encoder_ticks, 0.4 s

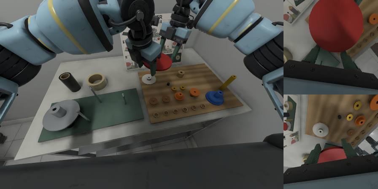R joints 124 24 -76 64 -79 103 -87, 605 -151 182, -15 21 -97, -76 -65 -3, 61. L joints 127 10 -79 90 -93 89 -149, 518 -51 187, 19 -18 -96, -76 -65 -2, 61. Torso joints 351. Base. Head -5 54. Camera 206 -6 441, 58 -5 -81, -8 -100 0
3458,2325,1187,2781,1148,3225,1053,61,3493,2159,1147,3074,988,3066,356,61,351,0,0,2048,1996,2667

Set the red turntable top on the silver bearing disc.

3456,2324,1190,2786,1156,3224,1058,61,3493,2157,1147,3072,982,3060,356,60,351,-6,17,2048,1996,2667
